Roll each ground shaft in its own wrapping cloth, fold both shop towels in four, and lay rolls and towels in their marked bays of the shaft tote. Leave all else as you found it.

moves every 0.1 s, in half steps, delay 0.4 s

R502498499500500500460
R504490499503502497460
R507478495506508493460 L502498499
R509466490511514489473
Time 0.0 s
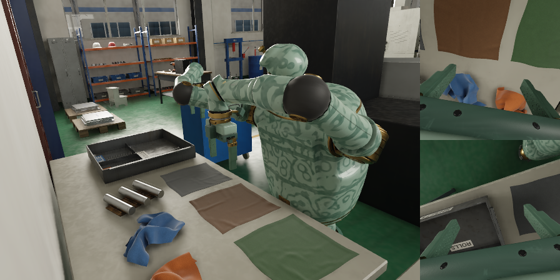C519 R478584595500600500547500412110e471542524 L504585446501600501546500411110e547527388

R514458486517518487500
R517454483520522484500
R519452482521524481500
R520450484523526481500
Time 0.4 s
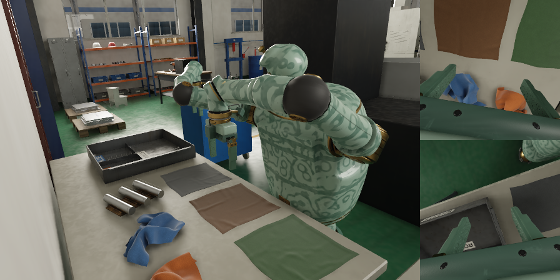C519 R478581595503600503544501410057e471542523 L504585446501600501546500411110e547527388

R520452484525526482500
R520454486525524482500
R520456486524524480500
R520456486524524480500
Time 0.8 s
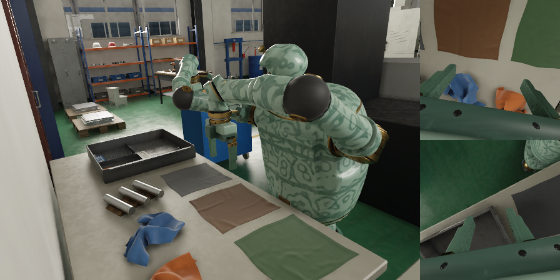C519 R482571591517597516530510405054e471546516 L504585446501600501546500411110e548527388

R520456486525524482500 L501500502
R520456486525524482500
R520458484525522482500
R520458484525524482500
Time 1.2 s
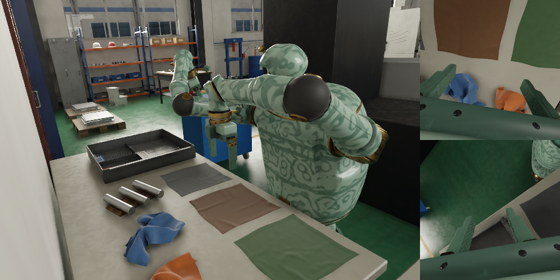C519 R486561588534590529515525404054e471551512 L504585446501600501546500411110e548527388

R519458482527524481500
R520458479527524481500
R519458478525524482500
R519458476526524484500
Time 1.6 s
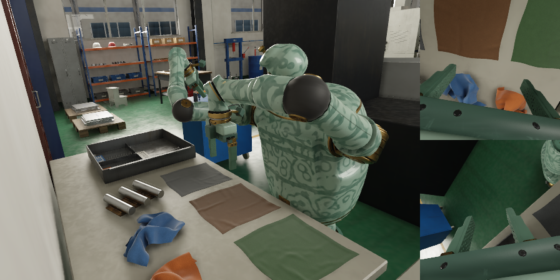C519 R490552584550578537503542409054e471556510 L504585446501600501546500411110e547527388

R518458474526524484500
R517460472526524484500
R516460470526526484500
R515462466526526484500
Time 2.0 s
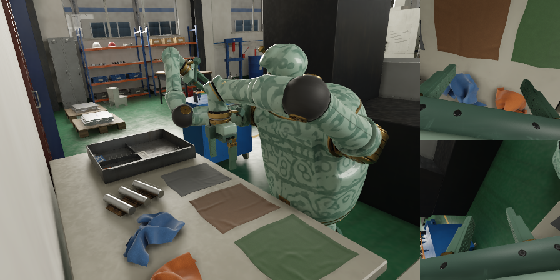C519 R493543580566563541494558419054e470562510 L504585446501600501546500411110e547527388

R512464463526526484500
R510466460527528485500
R509468456525528486500e499510503
R510470453524528489500
